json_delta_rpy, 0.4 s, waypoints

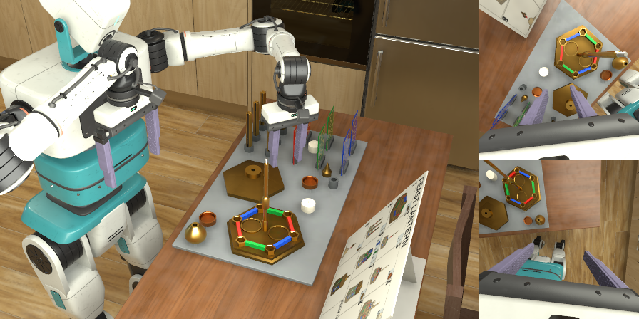R 289 -97 1168, 0 0 -100, 0 -100 0, 128. L 471 241 1051, -6 4 -100, -54 -84 1, 56. Base. Camera 1096 -835 1997, -46 65 -61, 82 57 -1

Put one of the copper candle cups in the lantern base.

{"right": {"position": {"x": 0.1, "y": -0.1, "z": -0.1}}, "left": {"position": {"x": 13.9, "y": 117.7, "z": -93.7}, "rotation": {"roll": 4.7, "pitch": 6.5, "yaw": 1.5}}, "base": {"forward": 0.2, "left": 0.0, "turn_left": 0.0}}
